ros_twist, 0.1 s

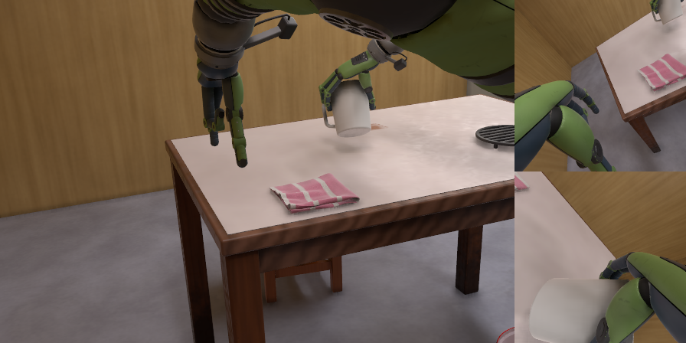R 662 -507 114, 30 -32 -90, 85 51 11, 97, tips 17 -25 142, 24 87 144, 7 86 145. L 605 185 212, 0 0 -100, -77 64 0, 74, tips 15 21 143, 15 -103 143, 6 -33 81. Camera 176 857 452, 46 -82 -33, -88 -47 -7

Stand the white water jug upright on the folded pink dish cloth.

right_twist: {linear: {x: -0.004, y: 0.095, z: -0.006}, angular: {x: -0.60, y: -0.16, z: -0.01}}
right_gripper: {position: 0.082}
right_thumb: {thumb_x: 0.000, thumb_y: 0.000, thumb_z: 0.000}
right_index: {index_x: 0.000, index_y: 0.000, index_z: 0.000}
right_middle: {middle_x: 0.000, middle_y: 0.000, middle_z: 0.000}
left_twist: {linear: {x: 0.000, y: 0.000, z: 0.000}, angular: {x: 0.00, y: 0.00, z: 0.00}}
left_gripper: {position: 0.074}
left_thumb: {thumb_x: 0.000, thumb_y: 0.000, thumb_z: 0.000}
left_index: {index_x: 0.000, index_y: 0.000, index_z: 0.000}
left_middle: {middle_x: 0.000, middle_y: 0.000, middle_z: 0.000}
